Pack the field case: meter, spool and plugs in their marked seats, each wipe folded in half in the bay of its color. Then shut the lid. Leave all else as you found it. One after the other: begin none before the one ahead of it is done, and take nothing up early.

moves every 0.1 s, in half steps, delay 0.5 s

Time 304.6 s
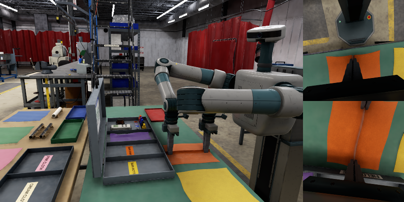C514 R528635495500600500519500402003e521525568 L579635503500600500519500402003e539544432

R501422498502500501500e516452508 L503424497
R499422497e518450509 L501420496499500502500
R496418499e519452511 L497416497
R494416498499500502500e519456513 L493414495
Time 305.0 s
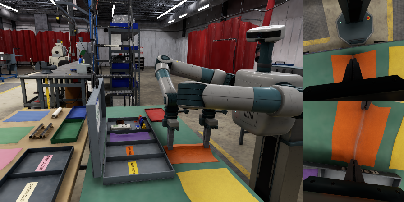C514 R528626495500600500519500402003e522521570 L578626503500600500519500402003e540539431

R489420496e517462513 L489420496
R485430494499500502500e515468506 L484430492499500502500
R481448489501500503500 L479446488500500504500
R475462486500500504500 L473460486500500504500
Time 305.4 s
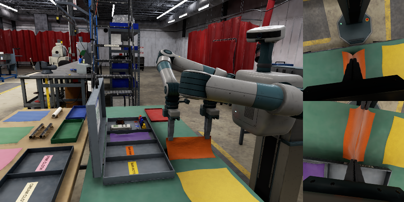C514 R528613495500600500519500402003e525512572 L579613502500600500518500402003e541529429

R467472479500500506500 L466474483500500506500
R456478475499500508500 L455480479498500506500e511486466
R445480469499500508500 L443484475497500507500
R437484462497500507500 L437484470497500507500
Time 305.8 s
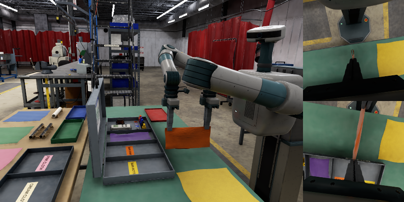C514 R526599494499600500519500402003e528504575 L576599502499600500518500402003e544518426

R433486458497500507500 L429486467499500508500
R429488456499500508500e492508459 L424488463499500508500
R426490458499500508500 L420492464499500508500
R424490459498500510500 L422492464499500508500
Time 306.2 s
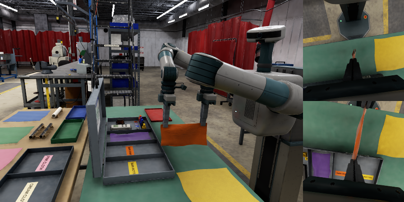C514 R519594491495600500519500402003e529502573 L569594498496600500518500402003e546515420

R425492461497500509500 L422494464499500508500
R423494465497500509500 L423494465497500507500
R425496466497500507500 L425496468497500507500e509508465
R425496468499500508500 L428498471e507506475
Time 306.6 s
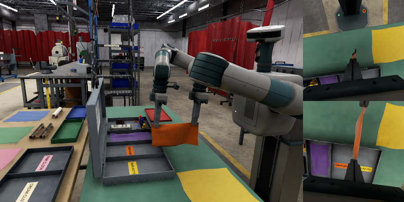C514 R507592484492600499519500402003e527503567 L556592493491600499518501402003e548514412

R425498468 L426502470500500506500
R422502469500500506500 L423504471500500506500
R421504471498500506500 L421506473500500506500
R422506473497500507500e494532449 L422506473500500506500
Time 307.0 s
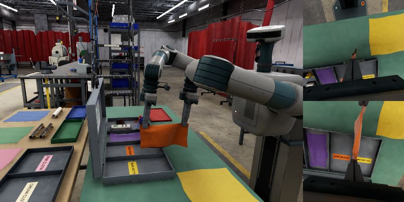C514 R493591477487599498519500402003e526506559 L542591487487599498518500402003e549516405

R426508476497500507500e496530447 L426506475500500506500
R434510477499500508500 L434506477498500506500
R444512479 L446510480498500506500
R457516484500500506500 L457516484498500506500
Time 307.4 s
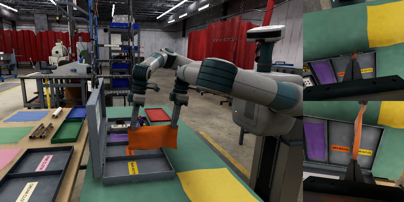C514 R479591471485599497519500402003e524510551 L528592481484599498518501402003e551518400

R470530489 L471530487
R481540493 L480538490
R491544497 L489540494
R496536499 L495534496
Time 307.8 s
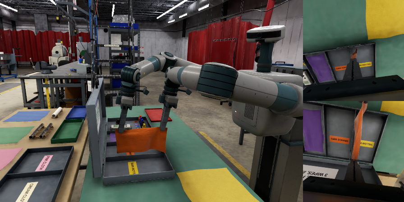C514 R466593467482598497519500402003e523515542 L514593477482598497518500402003e551521398

R500520500 L500520500
hold
hold
hold
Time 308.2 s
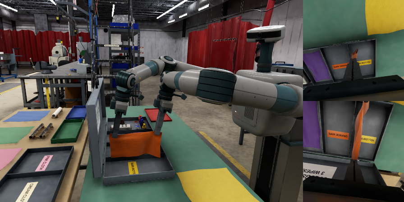C514 R460599465480598497519501402003e523521537 L509599474480598496518500402003e550524397

hold
hold
hold
R501498503
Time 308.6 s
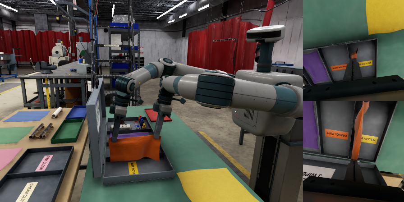C514 R459603465480598497519501402003e522524536 L508603474480598497518500402003e550527397

hold
hold
R503498503
hold
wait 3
